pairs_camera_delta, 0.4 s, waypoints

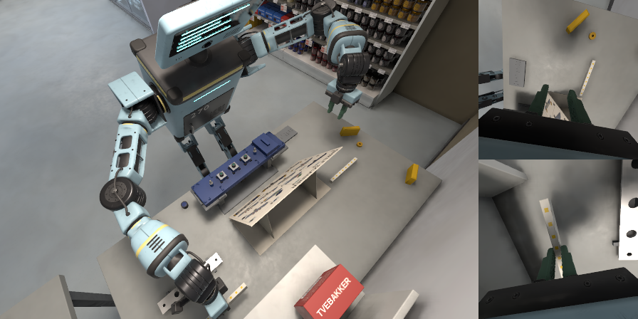R -52 440 658, 27 72 64, -58 -40 71, 13. L 382 -186 866, 8 56 82, 63 61 -48, 38. Base. Camera 887, -7 -56 -83

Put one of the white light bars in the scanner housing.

R: position x=-1 y=-121 z=-74 rotation rx=+4.1 ry=-3.2 rz=+1.9 grip=-13 | L: position x=+0 y=+0 z=+0 | base forward=+0 left=+0 turn_left=+0.0
